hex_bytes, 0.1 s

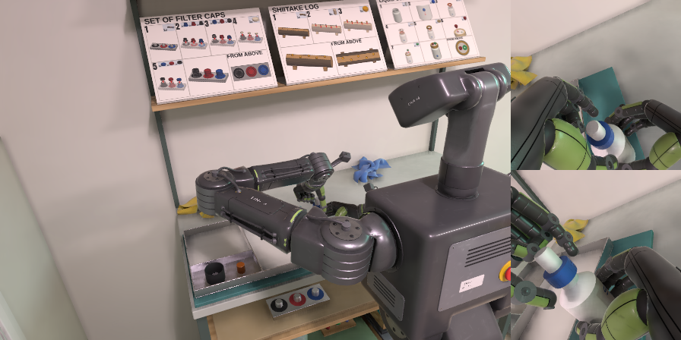R 156 619 919, -90 35 -28, -30 0 96, 43, tips 15 18 124, 20 75 125, 4 76 125, -12 74 121, -27 72 110. L 153 553 920, 23 97 9, 42 -2 -91, 34, tips 15 -13 125, 15 -80 126, 6 -44 74, -10 -40 66, -22 -40 59. Base. Camera 699, -4 41 91, 100 9 0

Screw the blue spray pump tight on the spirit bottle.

7FF8007FC800800800B588008008008008008008008008008008008008008008008057FC80380E7377F2A45800800800800800800800800800800800800800800800800800800
